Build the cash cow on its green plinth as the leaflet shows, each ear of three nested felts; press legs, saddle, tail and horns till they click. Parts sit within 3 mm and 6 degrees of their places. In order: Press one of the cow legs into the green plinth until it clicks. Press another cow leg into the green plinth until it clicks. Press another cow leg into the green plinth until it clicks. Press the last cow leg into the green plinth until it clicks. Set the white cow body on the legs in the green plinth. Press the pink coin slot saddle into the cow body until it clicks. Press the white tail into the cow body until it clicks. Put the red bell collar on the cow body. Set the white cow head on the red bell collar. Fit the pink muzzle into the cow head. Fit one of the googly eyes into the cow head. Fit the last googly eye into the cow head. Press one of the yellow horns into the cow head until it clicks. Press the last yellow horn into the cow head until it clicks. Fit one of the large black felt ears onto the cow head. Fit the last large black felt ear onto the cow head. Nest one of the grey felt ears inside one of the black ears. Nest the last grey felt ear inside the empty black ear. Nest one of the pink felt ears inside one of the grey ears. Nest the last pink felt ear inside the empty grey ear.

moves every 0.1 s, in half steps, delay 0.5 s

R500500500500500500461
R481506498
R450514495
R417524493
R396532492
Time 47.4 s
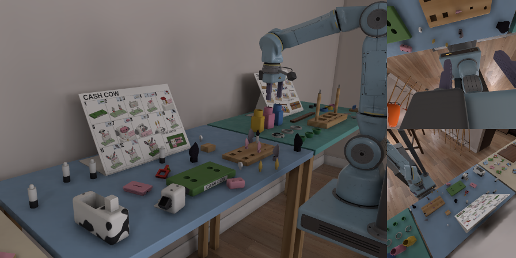C516 R573552547500600500566500575072e641482506

R383538491
R381542490
R383542491
R383546491
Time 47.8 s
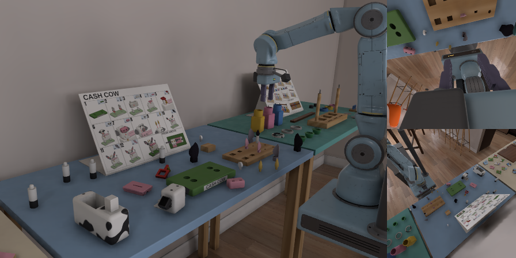C516 R560556546500600500566500575033e633483510

R383548491501502503500
R383548491
R385546492
R385548492500502500500
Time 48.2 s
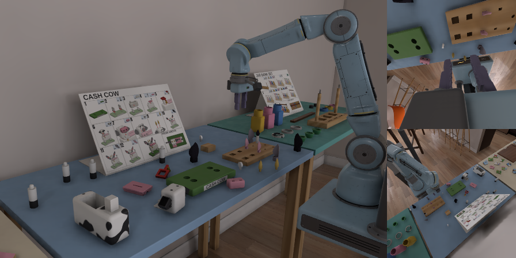C516 R534565544501600500566500575033e612489521

R385550492
R387554493
R399550491
R419542494
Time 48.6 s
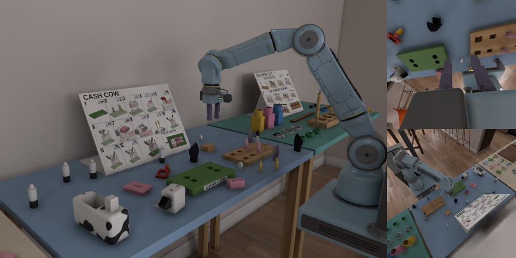C516 R512574542500600500567500574033e590502526

R431534497
R439530499
R449526497
R461520498
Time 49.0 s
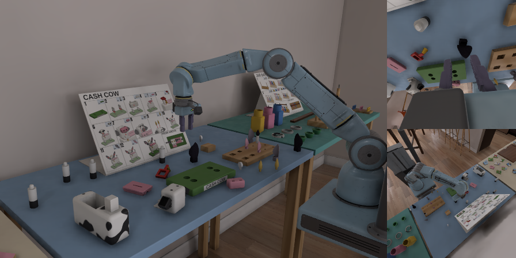C516 R488585539501600500567500574033e568523526

R479514497
R494504499
hold
hold
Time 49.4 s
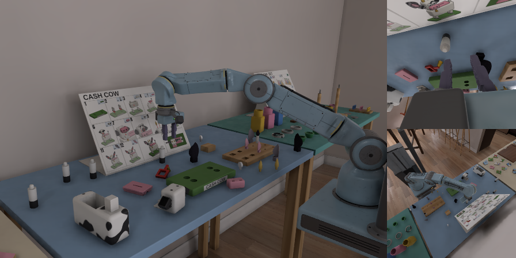C516 R474592538501600500567500574033e555544525

hold
hold
hold
hold
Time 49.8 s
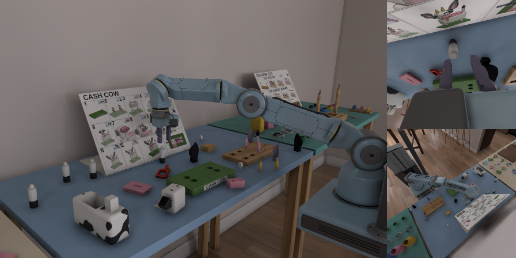C516 R472593538500600500567500574033e552551524

hold
R496524494
R493550486
R496556489500498500500
R501546498
R501526503
R499508502
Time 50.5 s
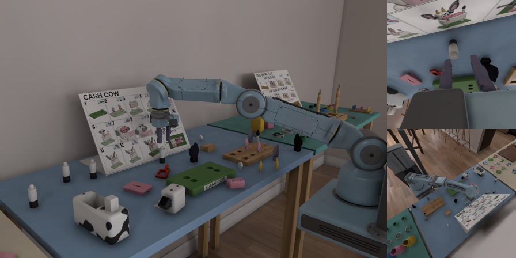C516 R472595538500600500567500574033e552551524

hold
R500500500500500500482
hold
hold
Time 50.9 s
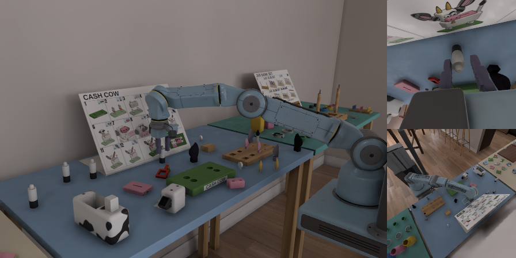C516 R472605537500600500567500575033e552551524

hold
hold
hold
hold
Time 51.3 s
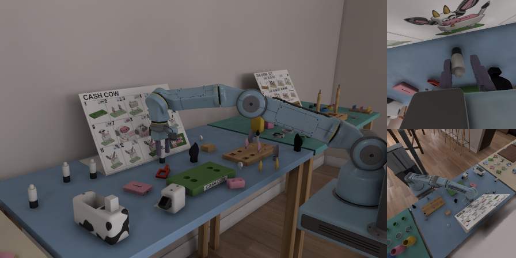C516 R471605537500600500567500575029e552551524

R500500500500500500490
hold
hold
hold
hold
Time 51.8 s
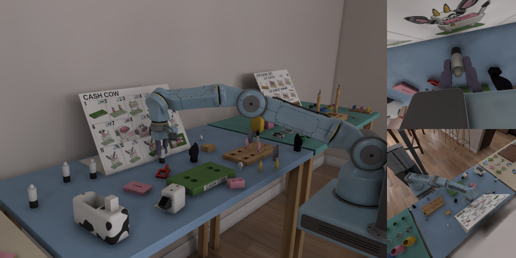C516 R471605537500600500567500575020e552551524

R515476491
R531454481
R548450471
R555468466
R561474462
